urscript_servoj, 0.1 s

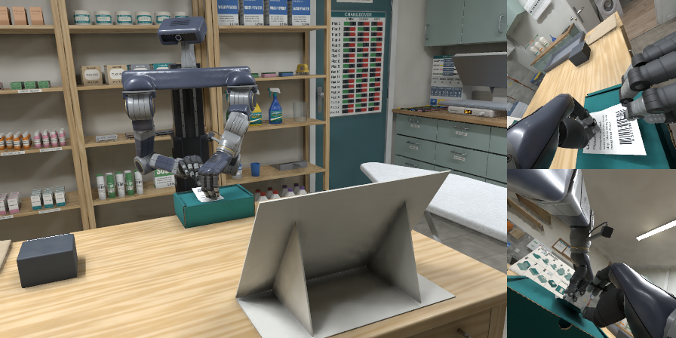R joints 8 -26 -36 113 46 23 -63, 438 -47 976, 90 7 -42, 42 4 91, 24, tips 15 28 125, 21 66 125, 4 67 125, -13 67 121, -27 68 109. L joints -33 45 23 81 11 -96 -43, 535 -31 946, 2 -1 -100, -51 86 -2, 0, tips 13 -48 122, 21 -46 124, 4 -50 124, -13 -51 122, -28 -53 109. Torso joints 578. Base. Camera 1783 -248 1347, -93 27 -25, 29 96 -3
servoj([0.1351, -0.4615, -0.6235, 1.9707, 0.7960, 0.3986, -1.1023]) # right
rq_move(192) # right
set_thumb([0.015, 0.028, 0.125]) # right
set_index([0.021, 0.066, 0.125]) # right
set_middle([0.004, 0.067, 0.125]) # right
set_ring([-0.013, 0.067, 0.121]) # right
set_little([-0.027, 0.068, 0.109]) # right
servoj([-0.5681, 0.7878, 0.3945, 1.4091, 0.1905, -1.6730, -0.7572]) # left
rq_move(255) # left
set_thumb([0.013, -0.048, 0.122]) # left
set_index([0.021, -0.046, 0.124]) # left
set_middle([0.004, -0.050, 0.124]) # left
set_ring([-0.013, -0.051, 0.122]) # left
set_little([-0.028, -0.053, 0.109]) # left
set_torso([0.578])
set_base([0.000, 0.000, 0.0000])

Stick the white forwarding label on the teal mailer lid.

servoj([0.0971, -0.5207, -0.5683, 2.0191, 0.7771, 0.3752, -1.0852]) # right
set_thumb([0.014, 0.027, 0.125]) # right
set_little([-0.028, 0.068, 0.109]) # right
servoj([-0.5655, 0.7872, 0.3929, 1.3975, 0.1848, -1.6824, -0.7562]) # left
rq_move(254) # left
set_thumb([0.019, -0.071, 0.109]) # left
set_index([0.019, -0.034, 0.118]) # left
set_middle([0.005, -0.042, 0.121]) # left
set_base([0.000, 0.000, 0.0003])
